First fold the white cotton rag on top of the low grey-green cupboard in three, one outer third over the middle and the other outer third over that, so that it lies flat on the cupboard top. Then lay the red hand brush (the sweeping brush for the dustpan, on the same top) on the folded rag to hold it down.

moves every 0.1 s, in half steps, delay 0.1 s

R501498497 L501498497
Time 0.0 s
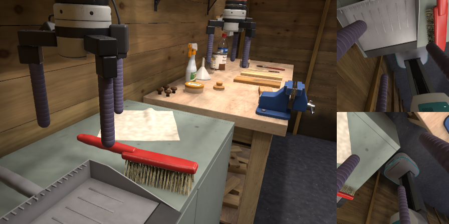C521 R551534460500600500543500590116e621448394 L474538336500600500543500590116e552453278

R494508494
R485524490
R472544484
R460560479
R450568474
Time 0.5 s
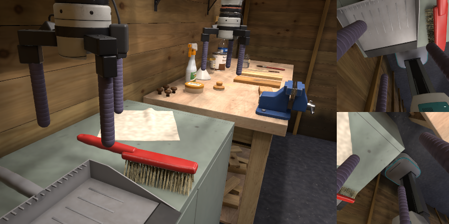C521 R546542458500600499543500590116e618449394 L474538336500600500543500590116e552453278

R442566471
R434558467 L502498496
R428548463
R421534460
R416522459
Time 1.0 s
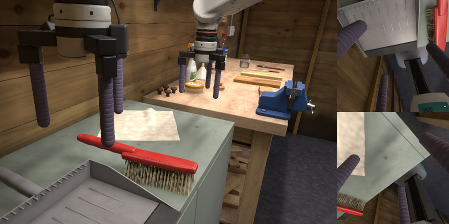C521 R527558450501600499543500590116e603457395 L474538336500600500543500590116e552453278

R414514460
R413508458501500502500
R416512459
R420522461
R429534465
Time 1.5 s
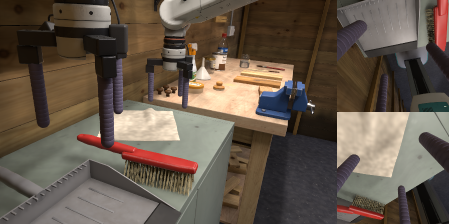C521 R503563439501600500543500590116e587469392 L474538335500600500543500590116e552453278

R442544471
R457546479
R470540485
R485524490
hold
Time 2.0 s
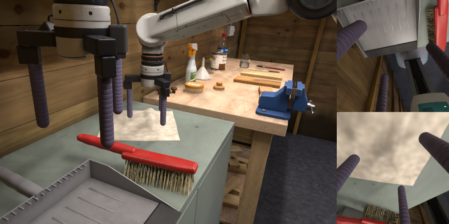C521 R490575433501600500543500590116e576483391 L474538335500600500543500590116e552453278

hold
hold
hold
hold
hold
R504496500
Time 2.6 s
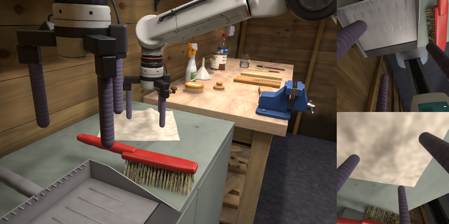C521 R489575433500600500543500590116e575483391 L474538335500600500543500590116e552453278

hold
hold
hold
R502518499
R502536499
R502538499
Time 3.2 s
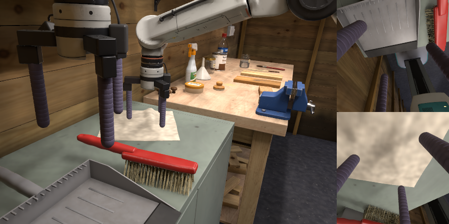C521 R490576433500600500543500590116e575484391 L474538335500600500543500590116e552453278

R502528496
R509514483
R519504468500502500500
R523504461500504500500
R523504456500506500500
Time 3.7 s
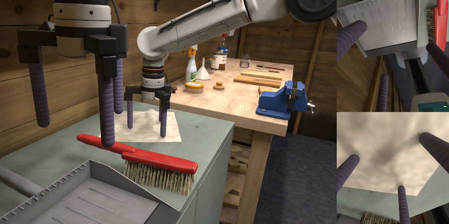C521 R491582430500600500544500590116e575483390 L474538335500600500543500590116e552453278

R524504454500506500500
R525504455500504500500
R527504454500504500500
R525504455500504500500
R522504459500504500500
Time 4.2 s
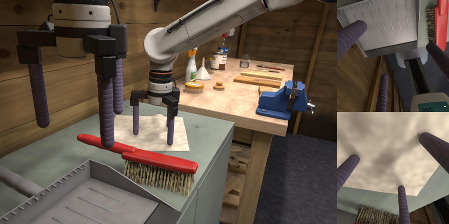C521 R497582418500600500548500588116e578474382 L474538335500600500543500590116e552453278

R519504466500504500500
R511504480
R507504492
hold
hold
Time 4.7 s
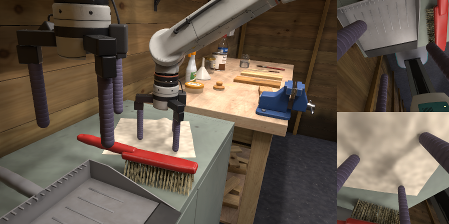C521 R500582412500600500550500586116e580470377 L474538335500600500543500590116e552453278

R504486500 L514506515500494500460
R505470504500498500500e502496496 L529514534500488500460
R509466516500488500500 L544522555500480500460
R517474525500476500500 L554526568501476502460
R521484532500470500500 L559532577501474502460
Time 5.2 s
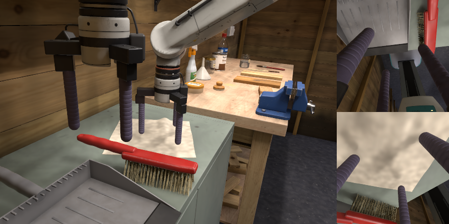C521 R502577414500600500544500590116e582468377 L480542344500600500532500595076e555453283

R521488536500468500500 L560532579500472500469e513518550
R521488536500468500500 L559534577500472500500e494522534
R521490536500468500500 L558534575502472499500e481522523
R523492535500468500500 L557532573502472499500e484524528
R526494536500468500500 L558530575502474499500e484528532
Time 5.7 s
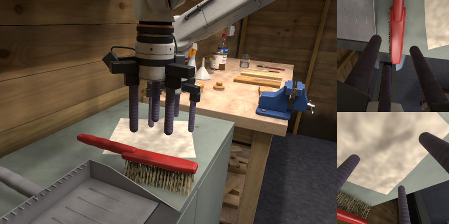C521 R507575424500600500515500599116e587466386 L496552366500600500506500600047e558457294

R526496536500468500500 L559532577500474500500e481534532
R525498534502468499500 L558534575501472502500e477540532
R525500534502468499500 L554540573503472501500e472544532
R526500533500468500500 L548546567502472499500e470550536
R525500532500470500500 L541552559502474499500e467554535
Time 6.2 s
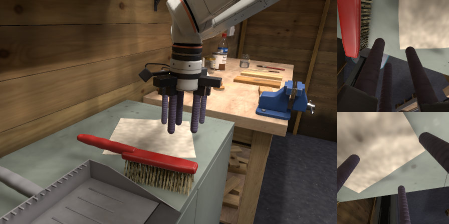C521 R514574435500600500483500599116e593465395 L512562388500600499480501598045e554465303

R524502530500472500500 L534554550503478501500e467556531
R518500522500478500500 L524546537501482502500e472550523
R513498514502484499500 L516534523501486502500e479540519
R507498505 L509518511
L504504500502498499500
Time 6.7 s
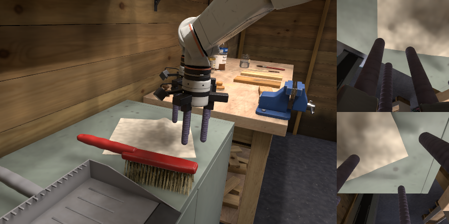C521 R519575441500600500462500593116e598465402 L519575399500600499462501593045e548478310

R501496497501500502500
R501496497
R502498499500500500500
R502498499
hold
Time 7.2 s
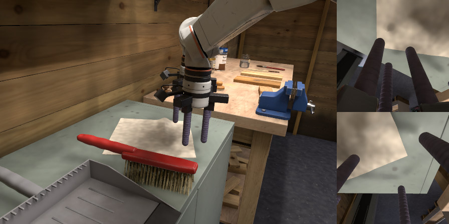C521 R519575442500600500462500593116e598465403 L519575399500600500462500593045e547478310

hold
hold
R500496496 L501496495
R500496496
R501496495 L501496495
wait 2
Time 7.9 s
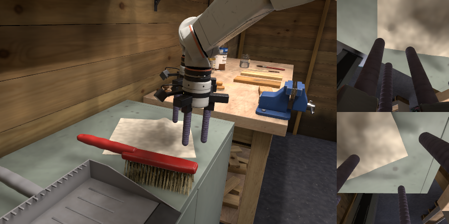C521 R519575441500600500462500593116e598465402 L519575399500600500462500593045e547478310

hold
R501506497500500500460 L502508499
R500514500500500500460 L502516499e485520502
R500518500500500500460 L502518499e478522499
R501516497500500500460 L499516498e481520499
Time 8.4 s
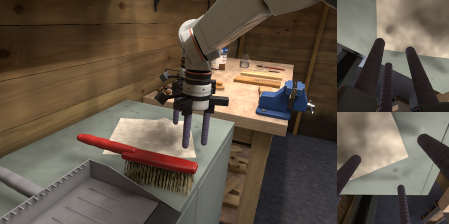C521 R519577442500600500462500593099e597466403 L519577399500600500462500593045e546479310

R502516496500500500460 L501516497e489518504
R502516499500500500469 L501516497e494516506
R502514499 L502516499e496516505
R501512497 L501514497
R501508497 L501508497
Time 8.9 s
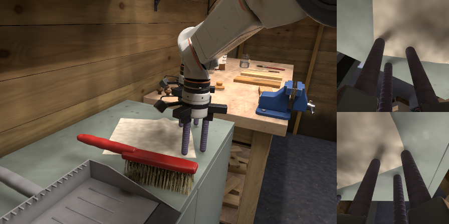C521 R519582442500600499462501593044e596468404 L519582399500600500462500593045e544482310

hold
hold
R501504497502500499490 L502506496502500499490
R501504497502500499490 L502506496502500499490
R502504496500500500490 L501506497500500500490
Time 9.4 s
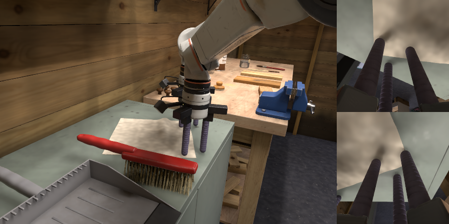C521 R519582441500600500462500593035e595468404 L519582399500600500462500593045e544482310

R503504498500500500490
R502504499500500500490 L502506499500500500490
R502504499502500499490 L501506497502500499490
R502504499502500499490 L502506496502500499490
R502504499502500499493 L502506496500500500490
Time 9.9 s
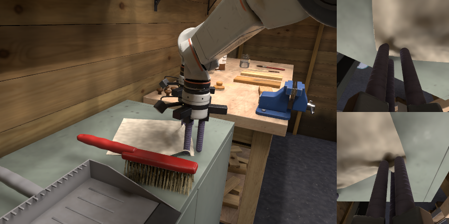C521 R519582441500600500462500593014e595468404 L519582399500600500462499592025e544482310

R502504499500500500493 L501506497500500500490
R502504499500500500493 L502506499500500500492
R502504499500500500495 L501506497500500500492
L502506496499500498495
L502506496499500498495
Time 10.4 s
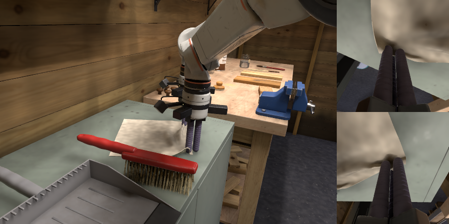C521 R519582441500600499462501593009e595468404 L519582399499600500462500592009e544482310

R502504499502500499500
hold
hold
R505494497 L503496498
R509476492 L508476498
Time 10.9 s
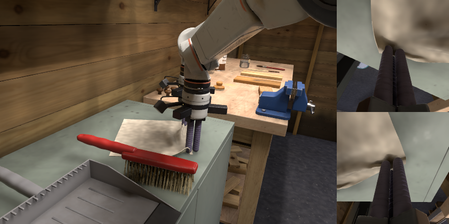C521 R519582441500600500462500593008e595468404 L519582399500600500462500592008e544482310

R512456488 L512456497
R517440485 L516442495
R520442486 L519444496
R521452492 L521452497e505486493
R515470498 L515468498
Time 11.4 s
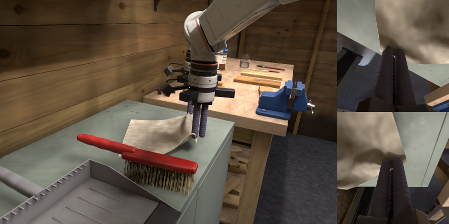C521 R522570439500600500462500593008e601461401 L523570399500600500462500592008e547476308

R506486499 L505486497500500500500
hold
L501500497
hold
hold
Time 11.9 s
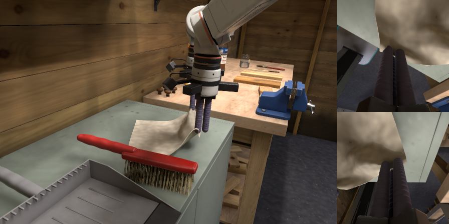C521 R524568439500600500462500593008e604459400 L524568399500600500462500592008e548475307

R484502496 L484504496
R464510493 L464508493
R451516491 L448514491
R447516492 L444516491
R454522492 L453522490
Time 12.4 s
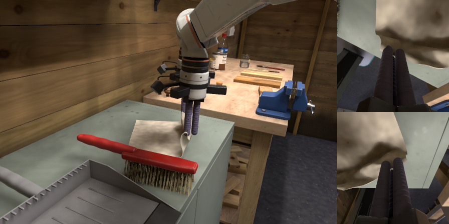C521 R515570438501600500462501593008e598464400 L515570398500600500462500592008e545478307

R465528492 L465528492
R480532493 L478534494
R493532495 L491534496
R499520498 L499520498e489522504
hold
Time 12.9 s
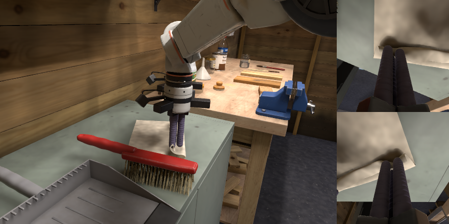C521 R508579437500600500462500593008e590471401 L508579397500600500462500592008e541484309

hold
hold
hold
L501498497
R501498497500500500540 L501498497500500500540
R501498497500500500540 L501498497500500500540
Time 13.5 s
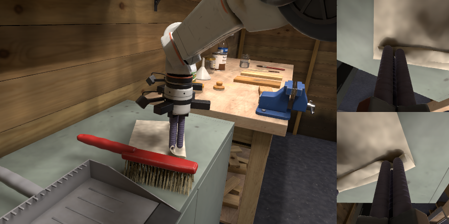C521 R508579438500600500462500593008e590471401 L508579397500600500462500592008e540485309

R502498496500500500540 L502498496500500500540
R502498496500500500520 L502498496500500500523
hold
hold
hold
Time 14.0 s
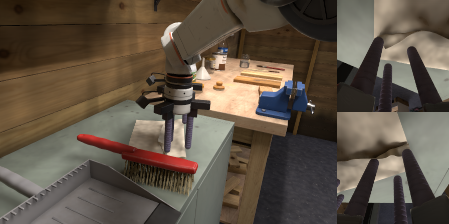C521 R508579437500600500462500593050e590472401 L508579397500600500462500592050e540485309

R501502497 L501502497
R498508497 L498508497
R480506498 L477506497
R457500497 L457502497
R447498496 L447500496
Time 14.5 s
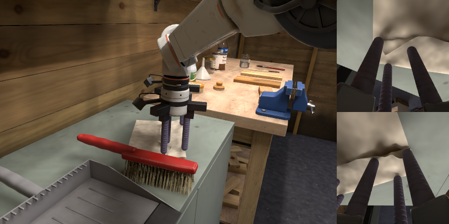C521 R505580438500600500462500593050e588474401 L505580397500600500462500592050e539486309

R450500497 L447500496
R455496498501502502500 L454496497501502502500
R460492498501506502500 L463492496501506502500
R472484500501516502500 L474484495501518502500
R485480502500528500500 L483480491500528500500
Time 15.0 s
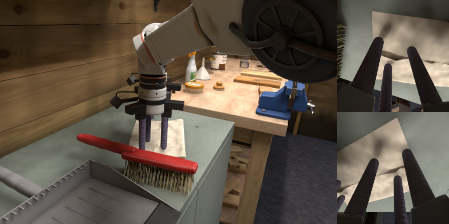C521 R492580438500600500466500594050e579485400 L492580397500600500466500594050e536494311

R490476503500534500500 L489476490500534500500
R490476503501536502500 L491476492500536500500
R488478503501538502500 L486480492500536500500
R485482502500538500500 L484484493500536500500e487528498
R481492499500536500500 L481490495500536500500
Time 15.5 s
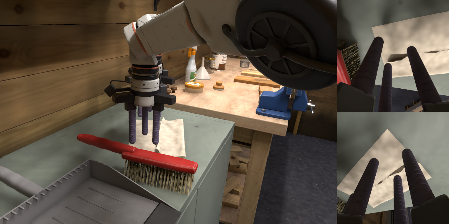C521 R488574439500600500499500600050e576488399 L488574396500600500499500600050e534495309

R478498499502536499500 L477498497500536500500
R476500498502536499500 L477500500500536500500
R477500497500534500500 L478502499501534502500
R483500498501526502500 L483502498501526502500
R489500497501518502500 L489498497500518500500
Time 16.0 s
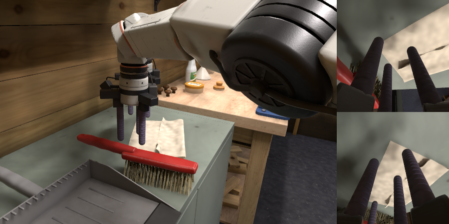C521 R481574440501600500532500595050e571499398 L481574396500600500532500595050e532503311

L498498497500510500500
R504498495500502500500
hold
L501498495
hold
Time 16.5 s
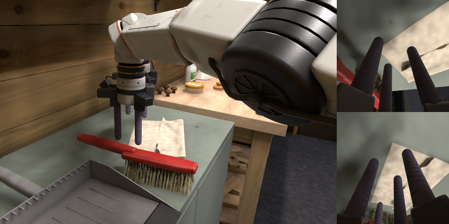C521 R480574440500600500538500593050e569503398 L480574397500600500538500593050e532505312

hold
hold
R507498496 L504498495
R509498495 L506498494
hold
hold
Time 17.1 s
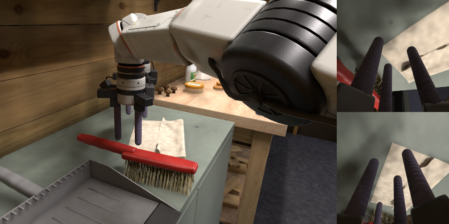C521 R480574440500600500538500593050e570502398 L480575397500600500538500593050e532505312

hold
R504514495500500500495 L501512495502500499495
R505526493 L503526494
R503530494 L503530494
R503524494501500502500 L504526495
